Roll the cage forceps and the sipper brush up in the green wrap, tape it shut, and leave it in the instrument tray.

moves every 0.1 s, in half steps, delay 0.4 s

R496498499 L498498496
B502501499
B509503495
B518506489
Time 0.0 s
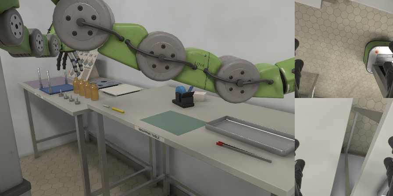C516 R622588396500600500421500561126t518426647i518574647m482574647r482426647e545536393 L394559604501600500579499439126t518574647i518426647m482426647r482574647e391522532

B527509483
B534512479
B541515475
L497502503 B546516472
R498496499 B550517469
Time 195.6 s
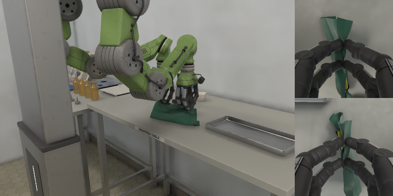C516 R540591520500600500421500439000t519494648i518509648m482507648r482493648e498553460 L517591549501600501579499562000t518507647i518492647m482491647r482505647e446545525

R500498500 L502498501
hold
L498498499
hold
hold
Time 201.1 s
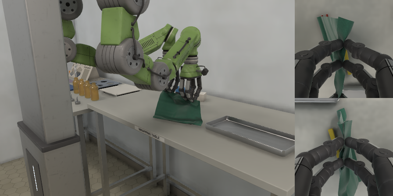C516 R544584523500600500421500439000t519494648i518509648m482507648r482493648e501546464 L524580553500600501579499561000t518507647i518492647m482491647r482505647e454538528

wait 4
R497496498 L495496496
R494492495 L492494494
R492488494 L489492491
R491486493e493486492 L486492492e497500498
R489486491 L485490490
R489486491 L484488488
R489486491 L481488485
R486482492 L481486485
R486482492 L483488486500498500500
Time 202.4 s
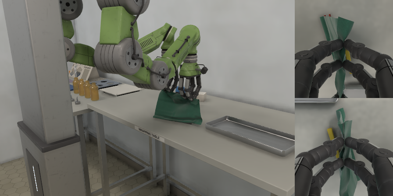C516 R542581522500600500421500439000t519494648i518509648m482507648r482493648e500544463 L522579552500600501579499561000t518507647i518492647m482491647r482505647e451538527

R489484491 L484488488
R489486491502500501500 L483488489
R489486491 L483488489
R491486493 L485490490
R492486494 L485492490
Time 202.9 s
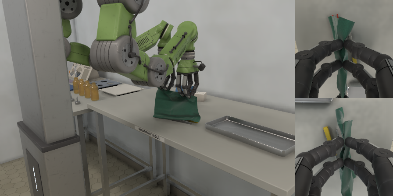C516 R540578520500600500421500439000t519494648i518509648m482507648r482493648e498542461 L518576549501600501579499561000t518507647i518492647m482491647r482505647e448537526

R492488494 L486492492
R494490495 L489494491
R495494496 L494496495
hold
hold
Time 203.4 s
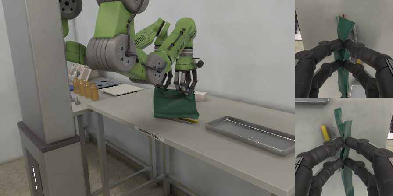C516 R538575518500600501421500439000t519494648i518509648m482507648r482493648e497539459 L514573547501600501579499562000t518507647i518492647m482491647r482505647e445536524

Re493478492
R498498499501500498500
hold
hold
hold
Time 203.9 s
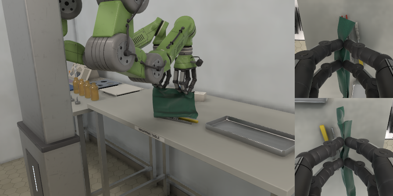C516 R537573518499600501421500439000t519494648i518509648m482507648r482493648e497538458 L513573546501600501579499562000t518507647i518492647m482491647r482505647e443536524

hold
hold
hold
hold
hold
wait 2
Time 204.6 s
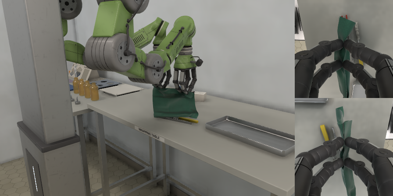C516 R537573518500600501421501439000t519494648i518509648m482507648r482493648e496539458 L513573546500600501579499562000t518507647i518492647m482491647r482505647e443536524

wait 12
R497500498 L497498498
R492500494 L492498494
R486502492498500499500 L487498487
R483502489 L481498485
R481502485 L478500483
R481502485 L478500483
R481504488 L481500482
R481508488 L480502484
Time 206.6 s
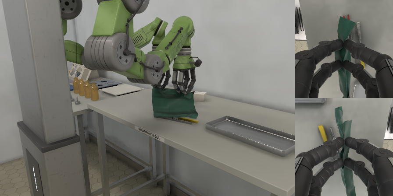C516 R536574517500600500421501439000t519494648i518509648m482507648r482493648e496539457 L512573544501600501579499561000t518507647i518492647m482491647r482505647e442536523

R481512485 L480508484
R478518483 L478514483
R478524483 L478520483
R476528481 L476524481
R476530481 L476528481
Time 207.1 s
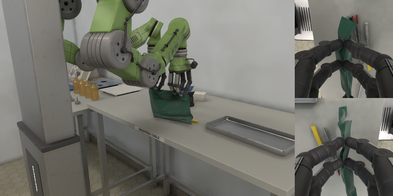C516 R531576513501600500421501439000t519494648i518509648m482507648r482493648e492541453 L506573540501600501579499562000t518507647i518492647m482491647r482505647e436537521

R476532481 L476532481
R476534481 L476534481
R475536480 L476534481e468514492
R475534480 L476532481
R475532480 L475530480
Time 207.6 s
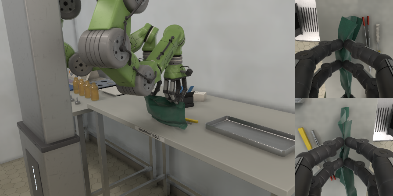C516 R526582509501600500421501439000t519494648i518509648m482507648r482493648e489546448 L501579536501600501579499562000t518507647i518492647m482491647r482505647e430541519

R475530480 L475528480
R475532480 L475530480
R476532481 L475530480
R475530483 L476530479
R474528482 L478530480498500499500
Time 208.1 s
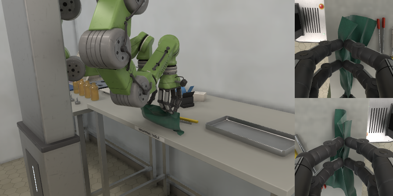C516 R520591505501600500421501439000t519494648i518509648m482507648r482493648e485553442 L495587531501600501579499561000t518507647i518492647m482491647r482505647e423545518

R476526481 L478528483
R479526481 L480526484
R479524481 L483526486
R480522480 L484526488
R481520482 L486524489
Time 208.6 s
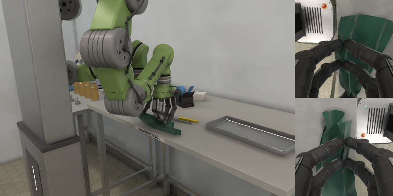C516 R513599500501600500421501439000t519494648i518509648m482507648r482493648e481558433 L489596526501600500579499561000t518507647i518492647m482491647r482505647e414550516

R481518485 L486522489
R483518486 L485522490
R484518488 L485522490
R486514489 L487520490
R485512490 L492516491
